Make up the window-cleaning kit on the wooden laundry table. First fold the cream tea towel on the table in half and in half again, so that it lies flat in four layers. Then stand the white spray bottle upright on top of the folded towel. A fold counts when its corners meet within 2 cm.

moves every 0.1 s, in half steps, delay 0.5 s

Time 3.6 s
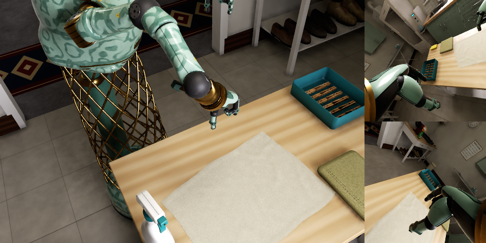C547 R515651390500600500580500560044t513501605i513578605m505537563e469588416 L517621474500600500405500531041t513497605i513424606m505463562e486566537

hold
R496502504 L498502504
R498512504e501520494 L498512504e502514496
R498524504e501534494 L498526502e502528496
R498534504e500544496 L498536502e502540496
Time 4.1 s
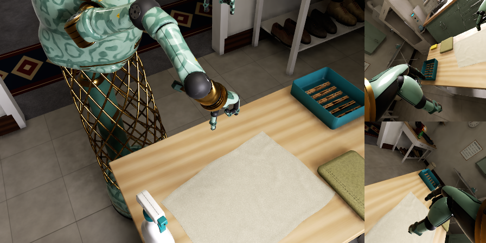C547 R515651390500600500580500560045t513500605i513579605m505537563e469588416 L517621475500600500405500531045t513500605i513422605m505463563e486566537

R498544504e502552496 L498544502e504544496
R498552504e504556496 L498552504e506546497
R498550504e504554496 L498552504e506546497
R496542504e502550496 L498544504e506544497
R496536504e500546496 L498538502e504542496
R496536504e502546498 L498538502e504542496
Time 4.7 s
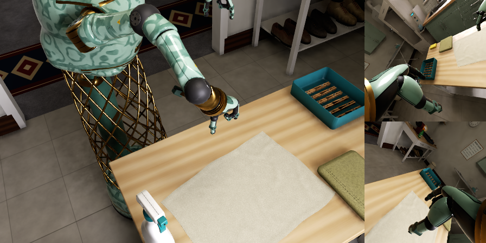C547 R515659390500600500580501560045t513500605i513579605m505537563e469596415 L517629475500600500405500531045t513500605i513422605m505463563e486573537

R498540504e502548496 L498540504e504542498
R498538504e502548496 L498538504e504542498
R498536504e502546498 L500538502e504542498
R498538504e502546498 L500538502e504542496
R498538504e502546496 L498538504e504542498
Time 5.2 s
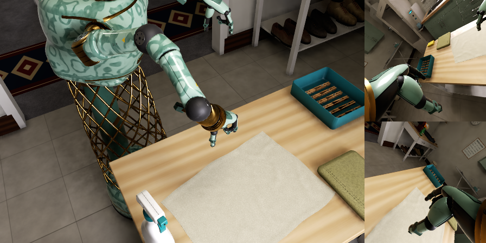C547 R515670390500600500580500560045t513500605i513579605m505537563e469608415 L517640475500600500405500531045t513500605i513422605m505463563e486584537

R498538504e502546496 L498540504e504542498
R496536504e502546498 L498538502e504542496
R496536504e502546498 L498538502e504542496
R498536504e500546496 L498538504e504542498
R498532504e500544496 L498532504e502542500
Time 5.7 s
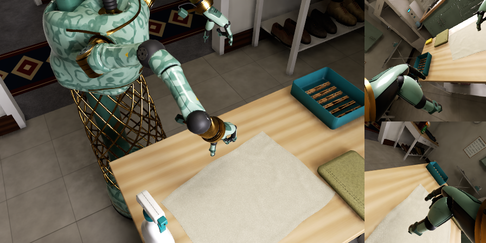C547 R515681390500600500580500560045t513500605i513579605m505537563e469619415 L517651475500600500405500531045t513500605i513422605m505463563e486595537

R498522504e500536498 L498520502e500536500
Re502522498 L498508502
hold
hold
hold
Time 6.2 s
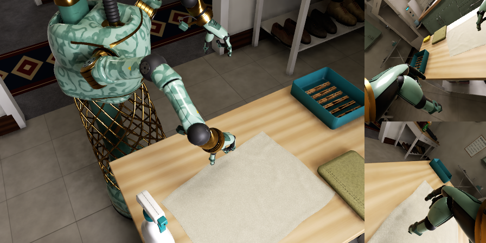C547 R515691390500600500580500560045t513500605i513579605m505537563e469629415 L517662475500600500405500531045t513500605i513422605m505463563e486606537

hold
R498526504
R498548504
R496550504
R496542502500500498500
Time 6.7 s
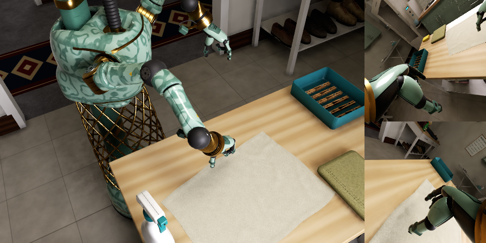C547 R515693390500600500580500560045t513500605i513579605m505537563e469631416 L517663475500600500405500531045t513500605i513422605m505463563e485608537

R498530502
R498518504
R497508506
hold
hold
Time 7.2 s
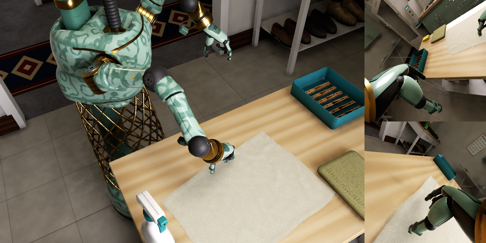C547 R515704390500600500580500560045t513500605i513579605m505537563e470636414 L517663475500600500405500531045t513500605i513422605m505463563e485608537

R498502502 L500502502
Ri499500500
hold
hold
Rt501501499
R498500502
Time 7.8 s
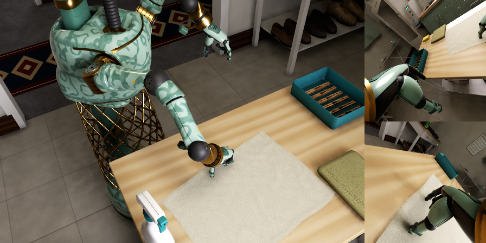C547 R515706390500600500580500560046t512499605i512579605m505537563e471638414 L517663475500600500405500531045t513500605i513422605m505463563e486608537

hold
R495500506
R486500519t499500501
R475500530i501500500
R468500539
R465500543t501500500
R465500543
R467502543t502500500
R465502543
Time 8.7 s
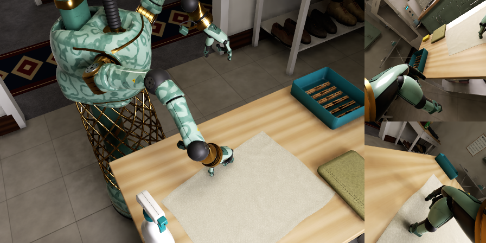C547 R512706393501600500580500560045t512500604i512579605m505537563e471634416 L517663475500600500405500531045t513500605i513422605m505463563e486608537

R465502543
R465502543t502500500
R466502541
R468502541
R470502539
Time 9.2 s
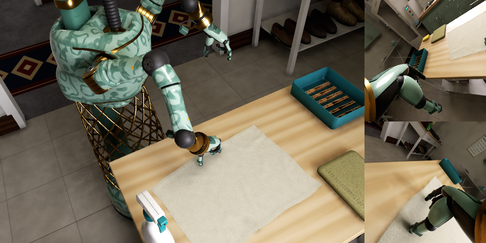C547 R505706403501600499580500560045t512500604i513579605m505537563e470625424 L517663475500600500405500531045t513500605i513422605m505463563e486608537

R472502533
R477502526
R486502515
hold
hold
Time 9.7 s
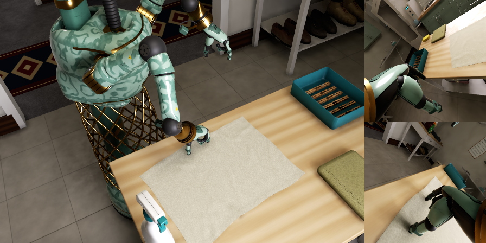C547 R496706414501600499580500560045t513500604i513579605m505537563e468620430 L517663475500600500405500531045t513500605i513422605m505463563e486608537

Ri500499500
R498496502t501496500i500503500
R498476500t501494500i500506500
R500454500t500495500
R500440500t499498500i500502500
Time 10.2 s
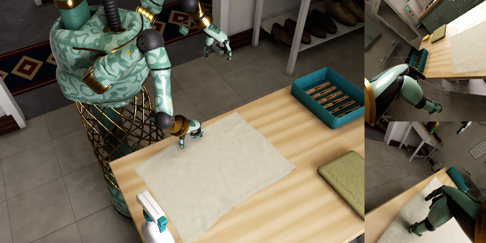C547 R492706419500600499580500560045t513500604i513579605m505537563e467618432 L517663475500600500405500531045t513500605i513422605m505463563e486608537

R498440502e467466509
R498462502e474476497
hold
hold
hold
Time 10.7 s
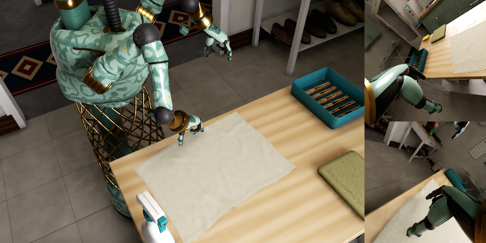C547 R492695419500600500580500560054t513494604i513584605m505537563e463613436 L517663475500600500405500531045t513500605i513422605m505463563e486608537

R512492479t500502500i500499500 L486502476500526484500i500501500
R526482458t500501500 L474506455501552468500t500501500
R531480451500502500500t500506501i500494501m500500499 L469508447500560464500t500496500i500505500m500500499
R531482449t500501500i500498500 L469510445497562466500t500499500i500501500m500500499
R531484449498502498500t500505501i500496501 L471514445493564467500t500496500i500504500
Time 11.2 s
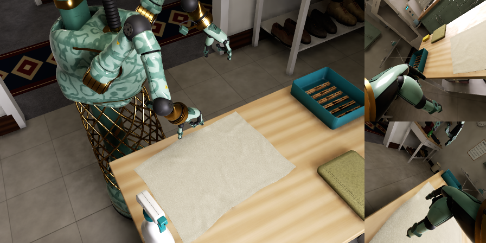C547 R493692418500600500580500560053t513495604i513584605m505537563e459610436 L517664474502600500406501533045t513500605i513422605m505463563e486608537

R533486451t500500499i500500499 L471516447489566471500t500500499i500498500m500500501
R533488451496502496500t500504501i500496501 L471520447489566475500m500500501
R533492449492502495500t500500499i500500499 L473524445490568479500t500501500
R536496447491502493500t500505500i500495500 L474528443494570481500
R536500447489502491500t500500499i500501499 L474534441500568482500
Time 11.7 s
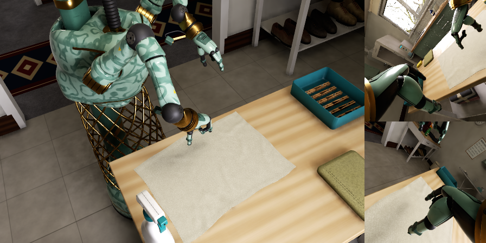C547 R501688405500600500581500559047t513498605i513580606m505537562e462614428 L511666460530595490439527575042t513498605i513425605m505463562e487608534

R536506447485502488500t500507500i500494500 L472540437506566479500
R536510445481502486500t500499500i500501500 L472542437509566473500i500501500
R534514447478502484500i500501500 L472546439511564469500t500495500i500505500m500500499
R531516451476502481500t500498500i500502500 L474548439512560465500t500499500i500501500
R533518453474502481500 L474550443508556461500t500496500i500504500
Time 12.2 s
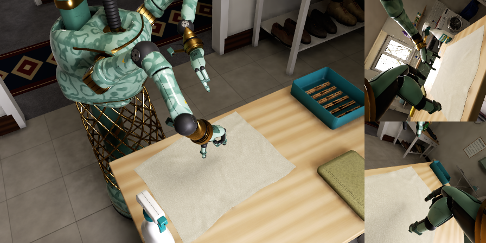C547 R511686390504600494581500558041t513503605i513576606m505537562e465621419 L504673443533587464502538593043t513498605i513423605m505463563e497619530

R531522455472502481500t500499500i500501500 L475550447504552458500t500501500i500499500
R526520462476502483500t500504500i500495500 L479546454500546462500i500499500m500500501
R519516470479502486500t500499500i500501500 L482538464499538470500
R510508485t500507500i500493500 L488520481500520482500
Rt500499500i500501500 L494506497499506494500
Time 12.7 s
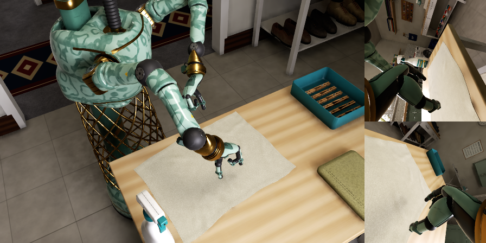C547 R521690374518595474582500557041t513503605i513576606m505537562e466630412 L496686425534581453563517576039t513496605i513426605m505463562e498626510

R497498506498500498500 L498498504
hold
hold
hold
hold
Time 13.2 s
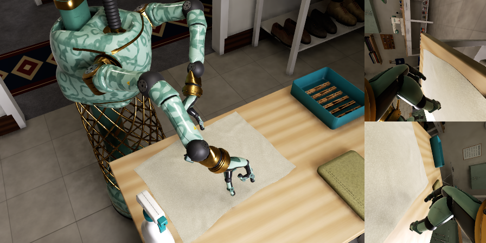C547 R526694366526588461583500556036t513506605i513572606m505537562e467634410 L493693416538573443583500556040t513497605i513425605m505463563e496633500

R495500506
R493498509
hold
hold
hold
R491524509 L493524511
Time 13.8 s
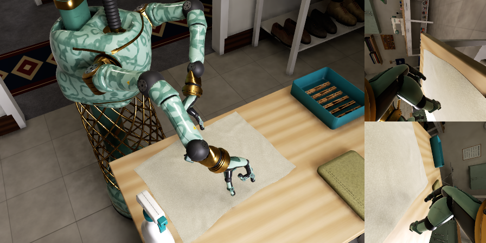C547 R527694367527588461583500556040t513503605i513575606m505537562e467634410 L493693416538573443583500556040t513497605i513425605m505463563e496633500

R484546516500502500500 L488548521
R486548515 L490552519
R491540511 L493544513
R493530505 L495532508
R496520504 L498520504
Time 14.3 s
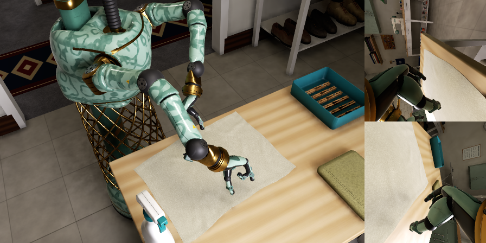C547 R525697368527588461583500556040t513503605i513575606m505537562e467634410 L492697418538573443583500556040t513497605i513425605m505463563e497634501

R498508504 L498510502
hold
R498502504t500502500i500498500
Rt501507500i501494500m500500499
Rt501511500i501489500m500500497
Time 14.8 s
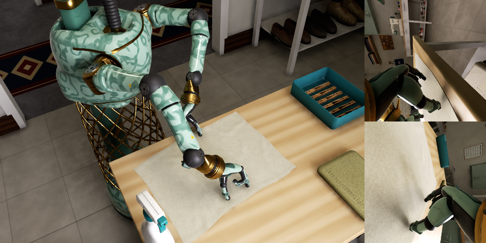C547 R524706369527588461583499555040t513503605i513575606m505537562e468637410 L491706419538573443583501556040t513497605i513425605m505463563e500642501

L500502502i500499500
R498504502i500493500m500500497
R498506502t501505499i500495499m500500497 L500502500
Lt502500500
R498506500i501497500 L500504500
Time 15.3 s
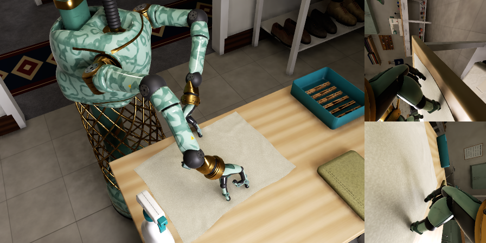C547 R524706369527588461583499555035t512507605i513571606m505537561e468638409 L491706420538573443583500556040t512497605i513425605m505463563e500643501

hold
Rm500500501
Rt501501501m500500502 Lt503500500
Rm500500503
hold
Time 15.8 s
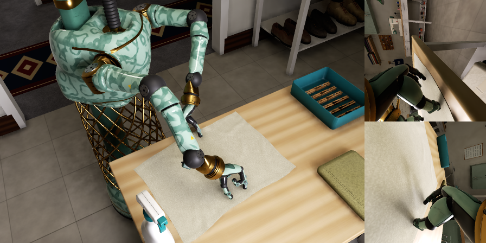C547 R524706369527588461583499555025t511514604i512565605m505537557e468638409 L491706420538573443583500556041t512497604i512424605m505463563e500643501

Rt501502500i500496500m500500502 Lt502496500i501504500
Rt501508499i501491499 L500504498t502495500i501505500
R498508500500500500500t502514497i502485497m500500498 Lt501495500
Rt503519496i503481496 L500504500t501495500i500506500
Rt503516496i503483496m500500497 Lt501495500
Rt502511498i502487497m500500497 L500504500i501506500
R496506500t501507499i501491498 Lt502495500i501506500
Rm500500497
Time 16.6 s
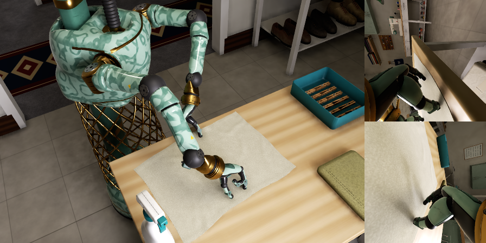C547 R524706369527588460583499555016t511520604i512560605m505537560e468639409 L491706419538573443583500556038t511495604i512426605m505463563e500644500

Rt500505499i501494498 L500504500t502495500i501506500
Rt500506499i501493498 Lt502495500
R498506500t500506498i501492497m500501499 L500506500i501505500
Rt501507498m500501499 Lt502495500i501506500
R498508498i502491497m500501499
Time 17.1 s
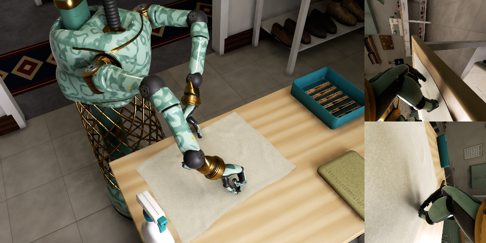C547 R524706369527588461583499555000t514535601i515545602m505537556e468639409 L491707419538573443583501556032t511491604i512430605m505463563e500644501

hold
Rt501508497 Lt502496500
R496508500i501490497 Li501505500
Ri501490496 Lt502496500
R500502500500500500500t501509496 L500500500500500500500t503495500
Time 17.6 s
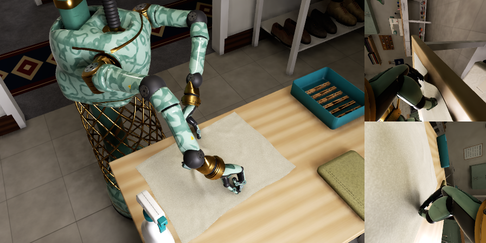C547 R525706369527588460583499555000t513536602i515544602m505538553e468639409 L491707419538573443583501556027t510487604i511433605m505463563e500644500

Rt501510496i501490495
R498502500i501490496 L498502500i501505500
Lt502496500i501505500
hold
Li501505500
Rt500496502i499504502m500499507 Lt502497500i501505500
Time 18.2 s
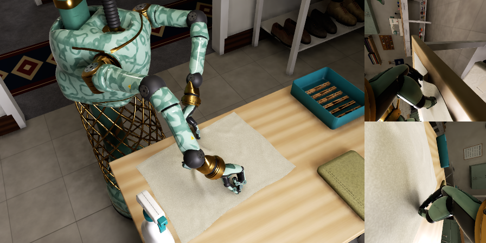C547 R525706369527588461583499555000t513536602i515543603m505538553e468639409 L492707419538573443583501556022t511484604i512436605m505463563e500644501

R498502502t500498502i500501502m500499510 Lt502496500i501505500
Rt500500502 L500504502i501506500
Ri500499501m500500504 Li501506500
Rt500504500i500498500 Lt501496501i501507500
R500506502t500506500i500497500 L502506500i501508499
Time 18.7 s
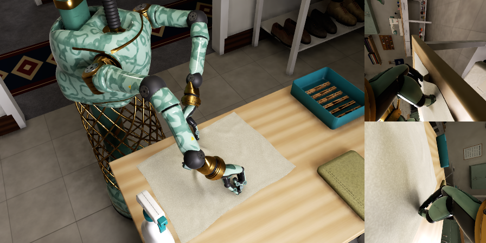C547 R525706369527588461583499555000t513536602i514543603m505538553e468639409 L491706419538573443583501556018t511482604i512438605m505463563e500644501

Ri500496499 Lt501496500i501509499
Rt501507499 Lt501494499i501509499
Rt502515494i502487495m500500499 L502506502t502493499
Rt504529486i505474486m500500497 Li501509499
Rt507539475i508464474 Li501510499
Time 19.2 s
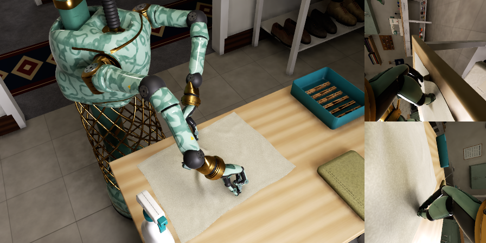C547 R525706369527588460583499555000t512533605i514542605m505537562e468639409 L491706419538573442583501556014t511479605i512441606m505463563e500644500

Rt508538476m500500497 Lt501497500
Rt510532480m500500497 Li502511499
Rt509524486i503489490m500500498 Lt501497500i502512498
Ri502491492m500500498 Lt500497501i502513498
Rt505488506i496522512 Lt500497500i502513497
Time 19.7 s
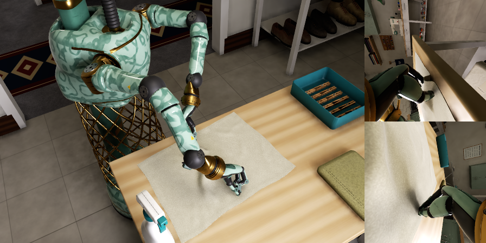C547 R525706369527588460583499555000t507543602i516534602m505537560e468639409 L491706419537573442583501555005t512472604i512445607m505463563e500644501

Rt505487505i496521511m500497501 Lt500496500
Rt504488503i497519509m500496502 Lt501494500i502511497
Rt509526484i505483486m500497501 Lt500495500
Rt510534478i507475479m500499498 Lt500495500
Rt511532481i506476480 Lt501492498
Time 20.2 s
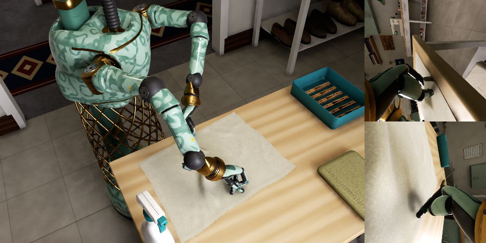C547 R525707369527588461583499555000t507548601i518523596m505542558e468639409 L491706418537572442583501555000t512468605i513451607m505463563e500644501

Rt510527483i503486488m500500498 Lt502481492i504522491m500500498
Ri503489490m500500499 Lt504469483i507535481m500500497
Rt505488504i497521511m500499500 Lt506463475i509541472
Rt504485504m500496501 Lm500500497
Ri498520509m500495502 Li509540473m500500497
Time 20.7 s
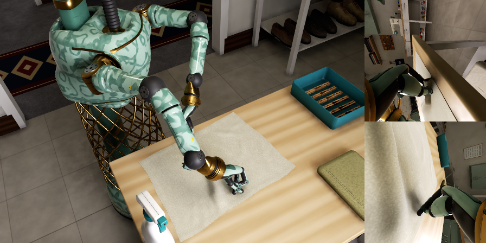C547 R525707369527588461583499555000t507550599i518521594m505540559e468639409 L491706418538572442583501556000t512465605i513453607m505463563e500644501

Rt506512494i503492495
Rt508530483i506477481m500499499 Lm500500497
Rt510533480i508473477m500500497
Rt510528482i506480482 Lm500500497
Rt510525484i503490491m500500498
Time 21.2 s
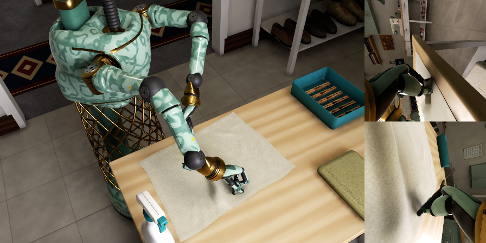C547 R525706369527588460583499555000t507544601i516531601m505540559e468639409 L491706418538572442583501556000t512464605i513454606m505463559e500644501

Rt510524485i502490491 Lm500500498
Rt505485505i497522512m500498500 Lm500499498
Rt504484505i497522512m500496501
Ri498520510m500495502
Rt504504499i501499500m500498501
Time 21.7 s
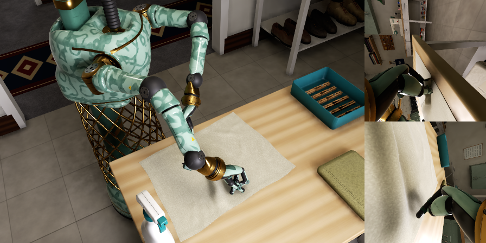C547 R525707369527588461583499555000t507551599i519520593m505541559e468639409 L491706418538572442583501556000t512464605i513454606m505463555e500644501

Rt506521491i504485491m500499499
Rt509532481i507475479m500500497
Rt510531480i507475478
Rt510528482i505482484m500500498
Rt511525484i503489490m500500498
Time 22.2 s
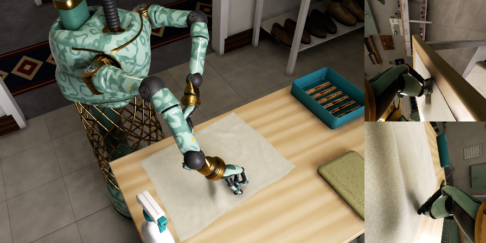C547 R525706369527588460583499555000t508541602i516533602m505539561e468639409 L491706418538572442583501556000t512464605i513454606m505462553e500644501

hold
Rt505485505i497521511m500497500
Rt504484505m500495502
Rt503486503i498520509
Rt505505498i502499499
